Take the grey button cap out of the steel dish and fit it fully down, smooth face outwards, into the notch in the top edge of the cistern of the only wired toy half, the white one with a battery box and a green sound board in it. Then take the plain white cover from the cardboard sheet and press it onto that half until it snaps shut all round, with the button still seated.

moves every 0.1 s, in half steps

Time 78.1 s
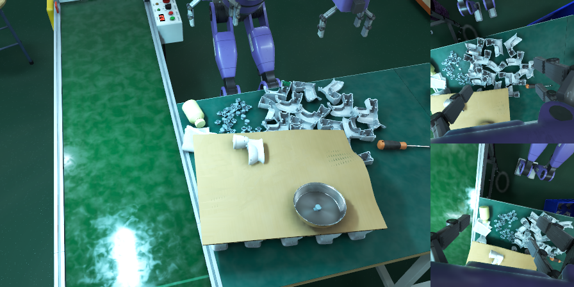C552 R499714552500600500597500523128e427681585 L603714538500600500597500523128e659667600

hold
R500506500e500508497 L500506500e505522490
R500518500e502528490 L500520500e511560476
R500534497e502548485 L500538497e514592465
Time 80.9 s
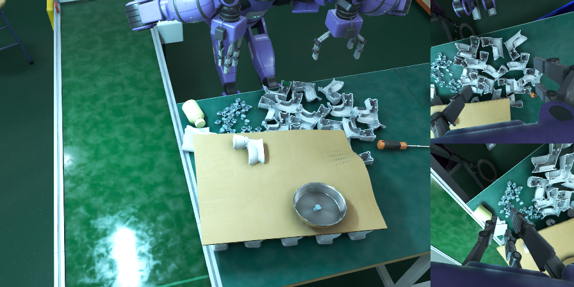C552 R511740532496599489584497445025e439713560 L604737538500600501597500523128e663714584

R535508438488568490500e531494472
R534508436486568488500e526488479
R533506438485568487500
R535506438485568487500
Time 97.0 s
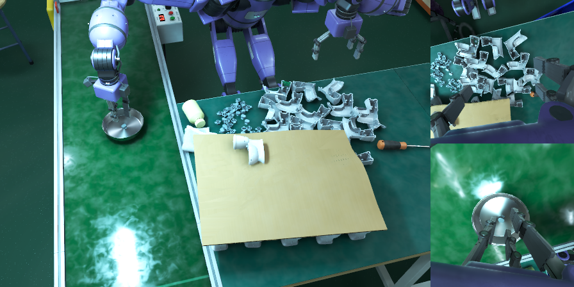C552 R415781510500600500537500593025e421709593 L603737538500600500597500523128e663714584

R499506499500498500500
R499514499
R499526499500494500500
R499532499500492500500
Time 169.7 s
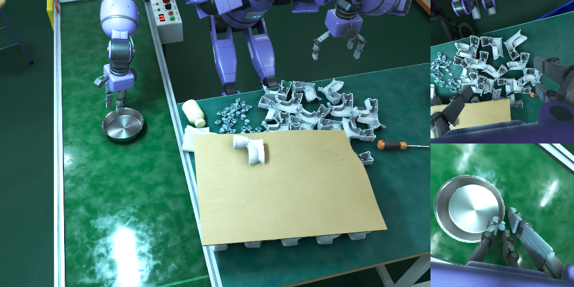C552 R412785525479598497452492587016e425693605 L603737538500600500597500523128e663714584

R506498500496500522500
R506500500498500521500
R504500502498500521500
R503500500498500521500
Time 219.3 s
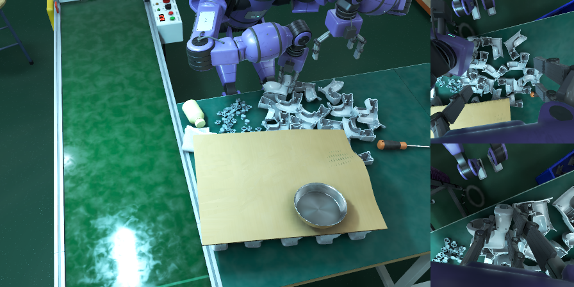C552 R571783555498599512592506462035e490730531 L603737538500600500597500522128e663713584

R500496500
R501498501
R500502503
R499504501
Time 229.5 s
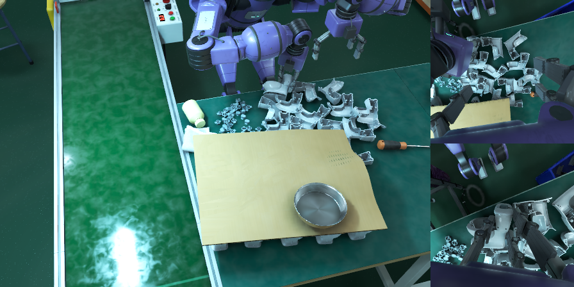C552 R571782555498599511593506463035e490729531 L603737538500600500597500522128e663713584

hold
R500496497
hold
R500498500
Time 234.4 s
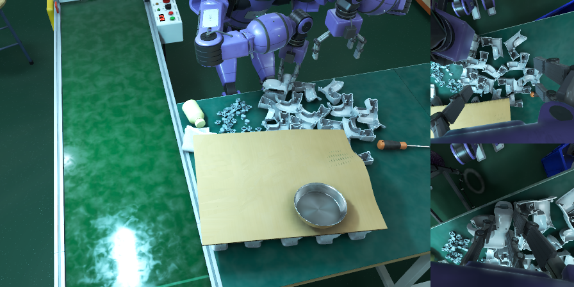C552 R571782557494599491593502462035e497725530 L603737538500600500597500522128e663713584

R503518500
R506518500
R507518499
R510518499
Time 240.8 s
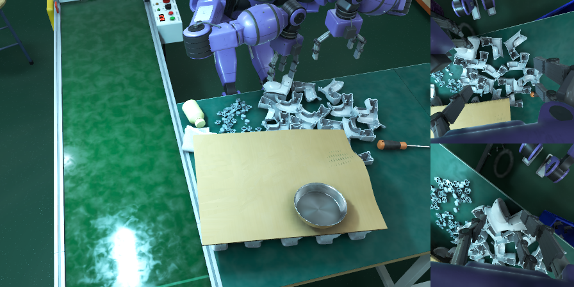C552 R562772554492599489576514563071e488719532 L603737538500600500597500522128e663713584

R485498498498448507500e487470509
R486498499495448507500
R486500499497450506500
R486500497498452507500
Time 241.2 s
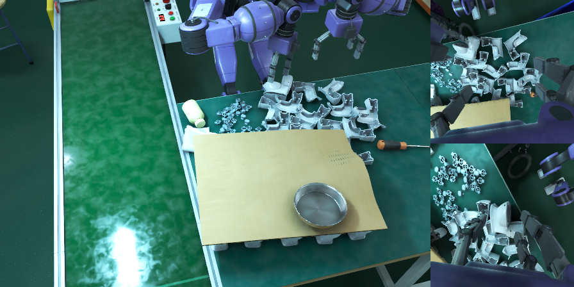C552 R558771553492598484545518587071e484716534 L604737538500600500597500522128e663714584

R487500498498460507500
R492498500498472504500
R496500498499484501500
hold
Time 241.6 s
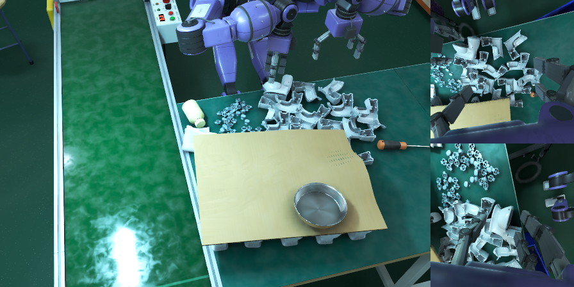C552 R556771553493598481523521595071e482716534 L603737538500600500597500522128e663713584

R500500500
R501500501500500500500
hold
R500500500
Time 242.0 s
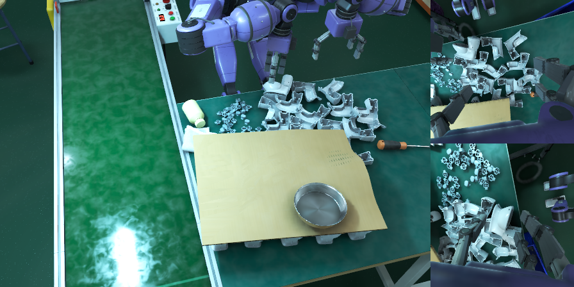C552 R557771553493598480523521595071e483716534 L603737538500600500597500522128e662713584

hold
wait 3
R499506499
R499512499
R499522496e497506500
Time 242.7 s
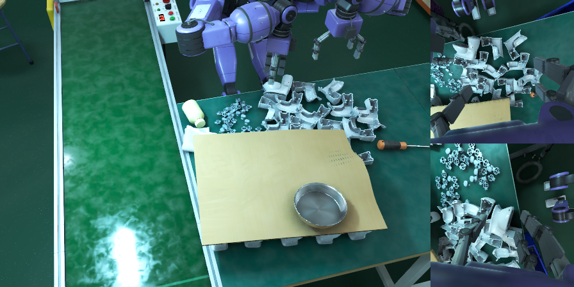C552 R556773553493598480523521595071e482717534 L603737538500600500597500522128e663713584

R497530494
R496534493
R496534493
R497526494
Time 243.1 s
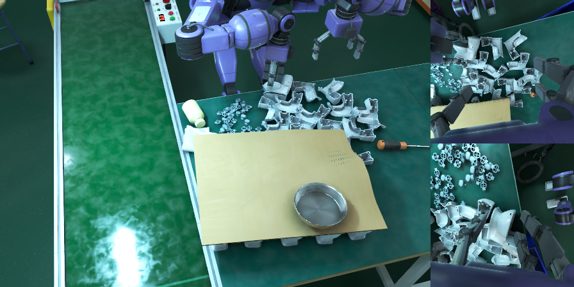C552 R556780551493598481523521595071e481721534 L603737538500600500597500522128e663713584

R500516497
R500508500
hold
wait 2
R500502500
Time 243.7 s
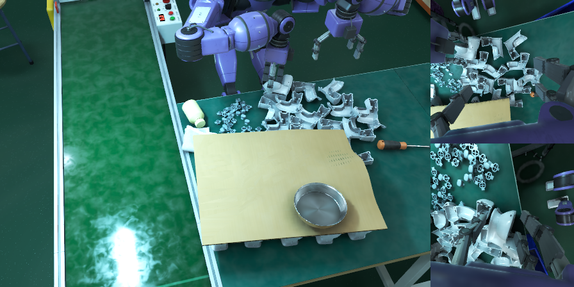C552 R556782551493598480523521595071e481722533 L603737538500600500597500522128e663713584

R500506497
R500510497
R499510499
R499510499
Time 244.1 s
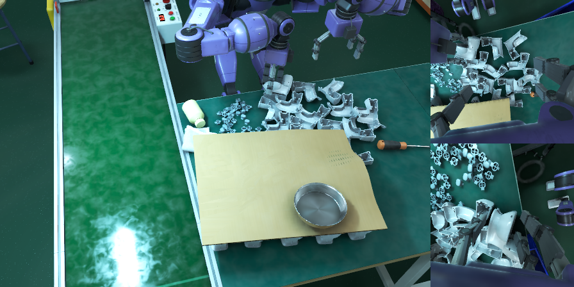C552 R556784551493598480523521595071e481723533 L603737538500600500597500522128e663713584

R499512499
R499512499
R499512499
R500510497
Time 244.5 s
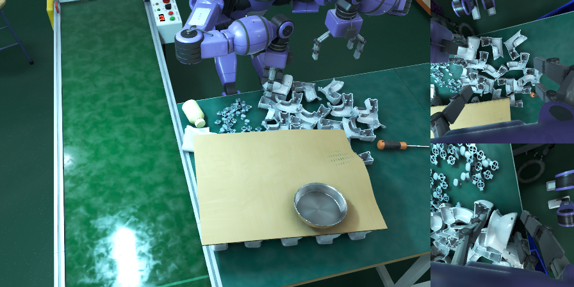C552 R555786550493598480523521595071e480725533 L603737538500600500597500522128e663713584

R500508497
hold
hold
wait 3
R500500500501500501482
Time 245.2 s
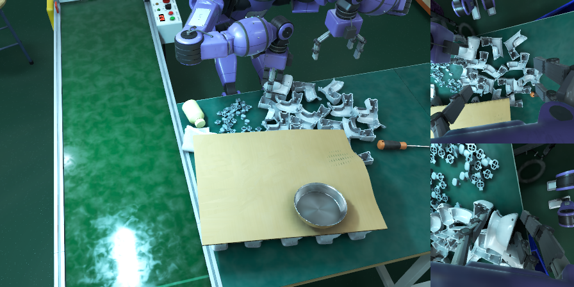C552 R555787550493598480523521595071e480726533 L603737538500600500597500522128e663713584

hold
hold
hold
hold
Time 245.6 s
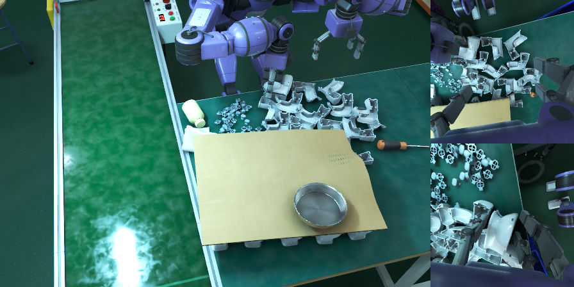C552 R555787550492598481523520595061e480726533 L603737538500600500597500522128e663713584

hold
hold
hold
R499502499
hold
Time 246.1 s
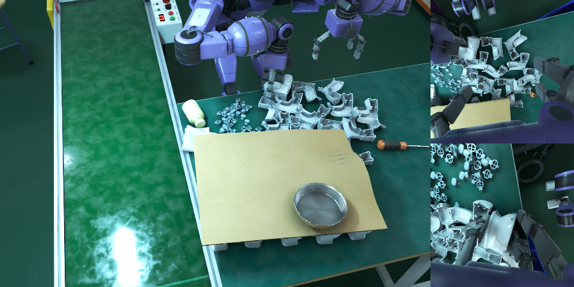C552 R555787550493598482523519595056e480726533 L603737538500600500597500522128e663713584

hold
hold
R499502499499500501494
hold
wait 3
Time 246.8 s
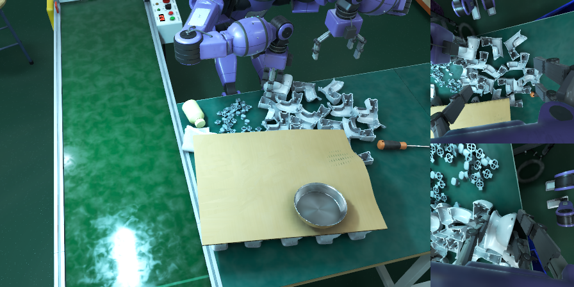C552 R555787550494598482522519596055e479726533 L603737538500600500597500522128e663713584

hold
hold
R500504497497502503505
hold
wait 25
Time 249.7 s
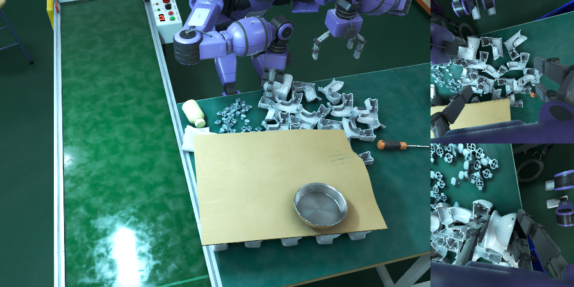C552 R555787550494598482522519596054e479726533 L603737538500600500597500522128e663713584

hold
hold
hold
hold
hold
hold
hold
hold
R499504499
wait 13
R499504496500500503500
R500504494503500503500
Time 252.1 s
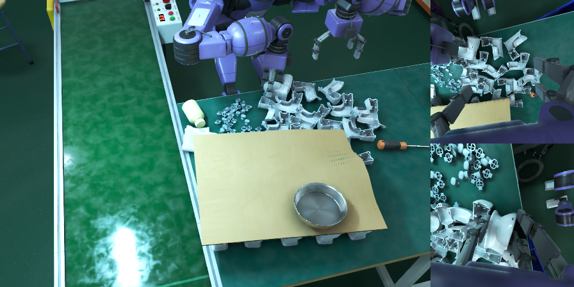C552 R555787550494598483522518596054e479726534 L604737538500600500597500522128e663713584

R500506494504500504500
R500504494506502503500
R500504497501502501505
R499502499499500501516
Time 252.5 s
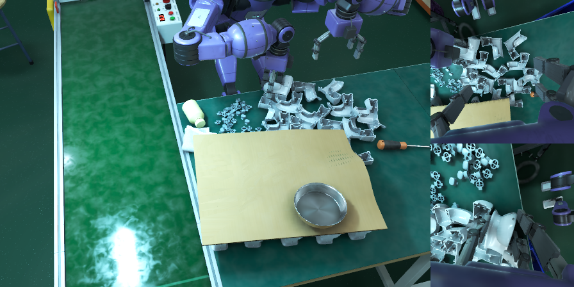C552 R555787549493599487522515596053e479726534 L603737538500600500597500522128e663713584

hold
R500502500
hold
hold
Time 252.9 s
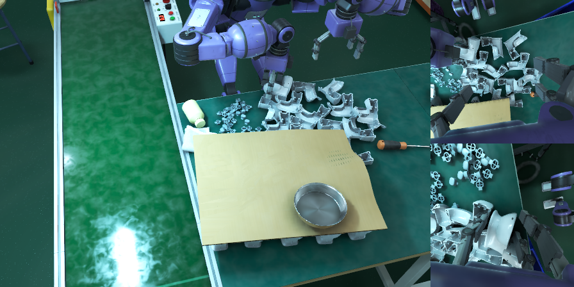C552 R555788549493599486522515596066e479727534 L603737538500600500597500522128e663713584

hold
R500500500
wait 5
R501492501
R501482501
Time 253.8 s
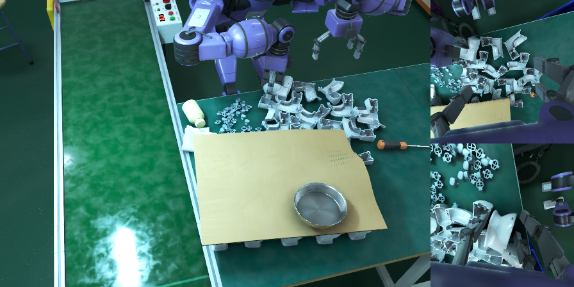C552 R555787549492599486522515596069e479726533 L603737538500600500597500522128e663713584

R503468503
R503458506e506468503
R504452507
R504452507
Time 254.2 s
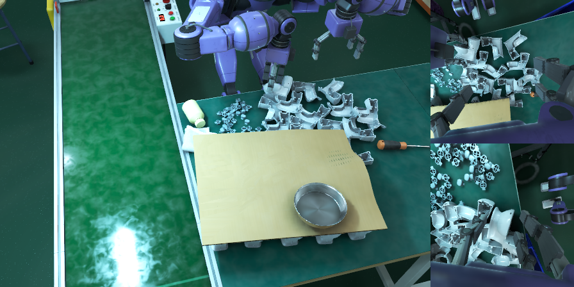C552 R556778550492599486522515596069e480720534 L603737538500600500597500522128e663713584

R503464506
R503478503
R501490501
hold
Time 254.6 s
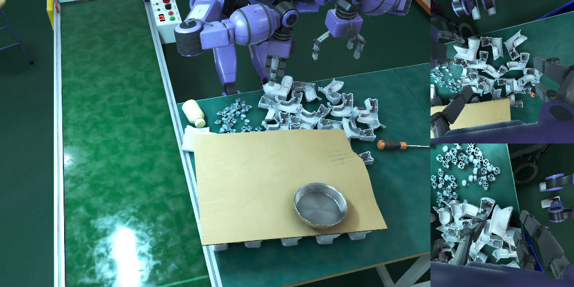C552 R556773551492599486522515596069e481718534 L603737538500600500597500522128e663713584

hold
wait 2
R503498500500508500491
R506496500501520499500
R508494500504534499500
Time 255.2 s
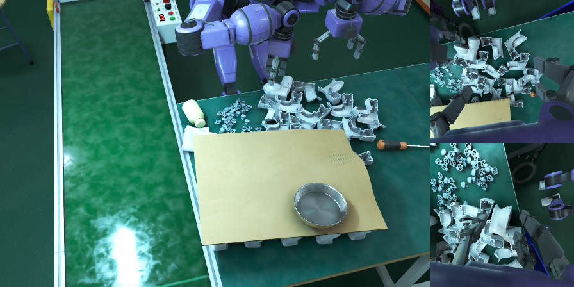C552 R557772551492599487529515595067e482717534 L603737538500600500597500522128e663713584

R514490501504546499500
R517488501504554499500e520486498
R517488501503556497500e513486499
R515488502503558497500e513490499
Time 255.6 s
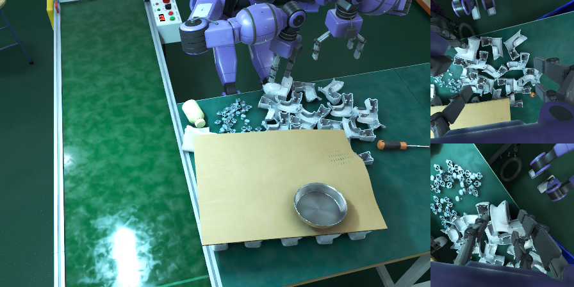C552 R560770551489599493559512580060e485715534 L604737538500600500597500522128e662713584

R515490502506558497500e508488500
R517492501506558497500
R517494501503558497500
R517496501503556497500
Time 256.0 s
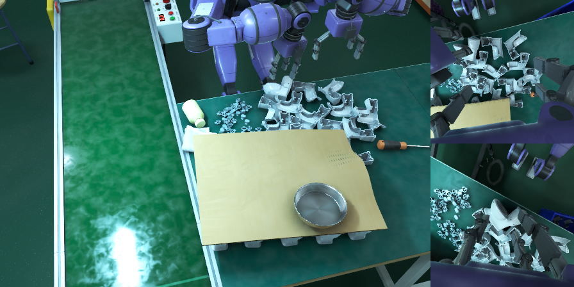C552 R564768552490600502590508542060e488713534 L604737538500600500597500522128e662714584

R515500502506556497500
R515502502506558497500
R515504502504558499500e499494501
R517504501503556497500e497490503
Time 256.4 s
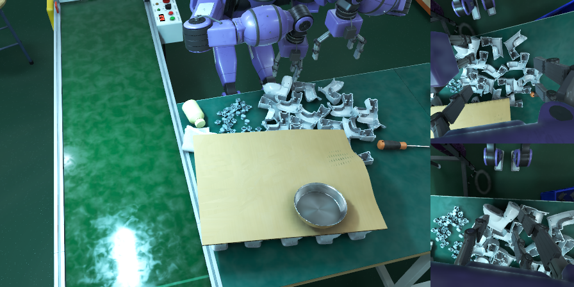C552 R567768552494599509600506500060e488713534 L603737538500600500597500522128e662713584

R517504501504554496500
R513510502504548496500
R510514502503536497500
R506516503501520499500
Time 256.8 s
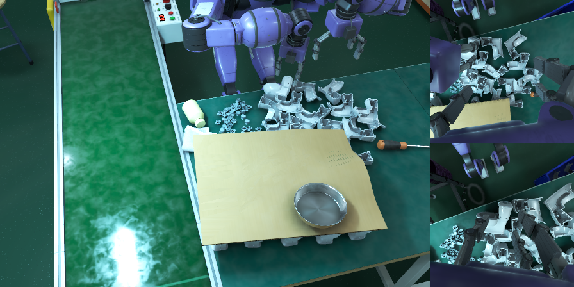C552 R570770553500599513594504466060e487713534 L603737538500600500597500522128e663713584

R503512503500508500500
R501508501
hold
hold
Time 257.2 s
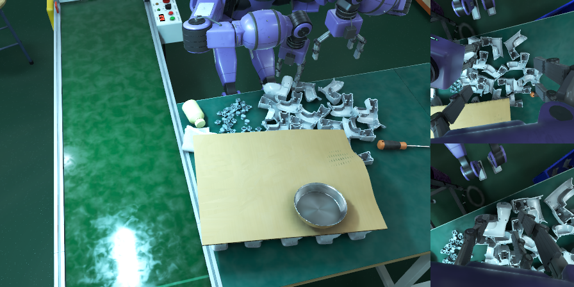C552 R571772553500599513593504462060e487714533 L603737538500600500597500522128e663713584

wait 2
R500506500
R501514501501500501492
R503526503
R504536504501500501500
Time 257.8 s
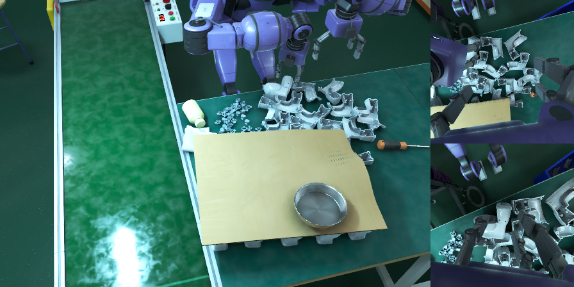C552 R571775553500599513593505462060e488716533 L603737538500600500597500522128e663713584

R503538506
R501532504e503512497
R500522503e500502500
R500512503e500502500
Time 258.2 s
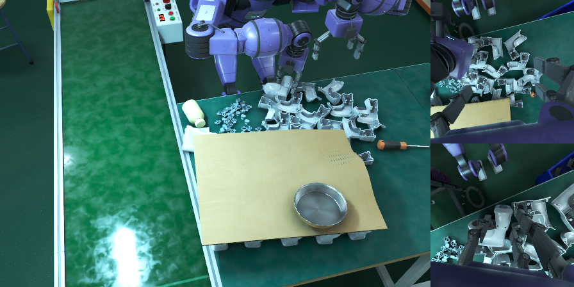C552 R572782554499599514593506463052e489719532 L603737538500600500597500522128e663713584

R499506501
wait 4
R500500500500500500476
hold
hold
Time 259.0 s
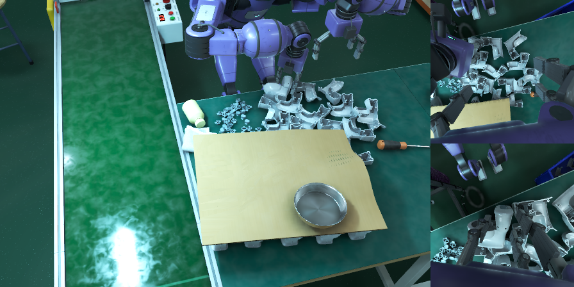C552 R571783554499599514593506463052e489719532 L603737538500600500597500522128e663713584

hold
hold
hold
hold
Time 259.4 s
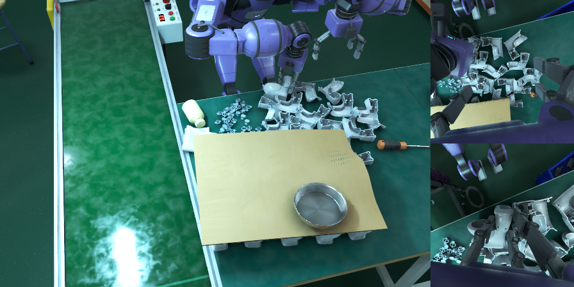C552 R571783554499599514593506463035e489719532 L603737538500600500597500522128e663713584

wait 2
R500502500500500500490
hold
R500504500
hold
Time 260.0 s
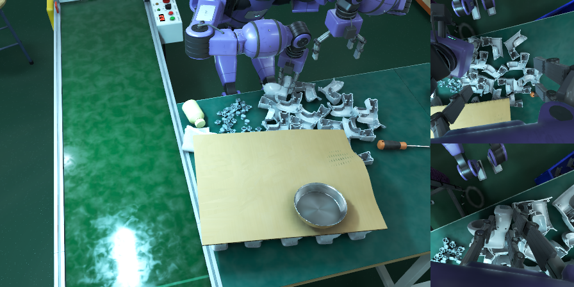C552 R571783554499599514593506463035e488719532 L603737538500600500597500522128e663713584

R500504500
hold
hold
hold
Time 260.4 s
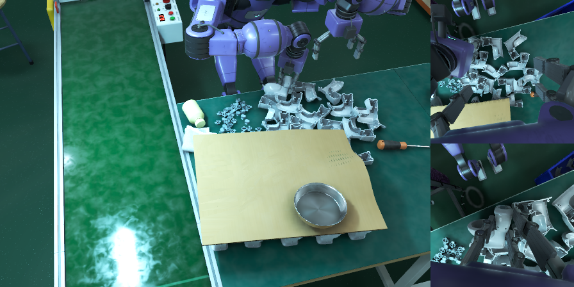C552 R572783554499599514593506462035e488719532 L603737538500600500597500522128e663713584

hold
hold
hold
R500508500
